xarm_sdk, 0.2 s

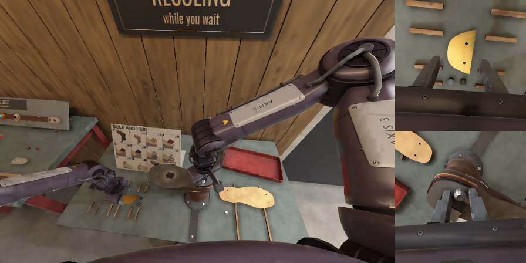R 348 -43 272, 0 0 -100, -46 89 0, 27. L 382 360 56, 0 0 -100, 99 -17 0, 62. Base. Camera 135 -3 800, 68 -5 -74, -7 -100 0
right.set_servo_cartesian([348.3, -42.7, 272.3, -179.7, -0.1, -152.4])
right.set_gripper_position(205)
left.set_servo_cartesian([382.3, 360.3, 56.1, -180.0, -0.1, 80.2])
left.set_gripper_position(478)
base.move(0.0, 0.0, 0.0)

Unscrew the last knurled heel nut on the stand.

right.set_servo_cartesian([348.3, -42.5, 271.6, -179.7, -0.1, -179.4])
left.set_servo_cartesian([382.2, 360.3, 56.2, -180.0, -0.2, 80.2])
base.move(-0.1, 0.3, 0.0)
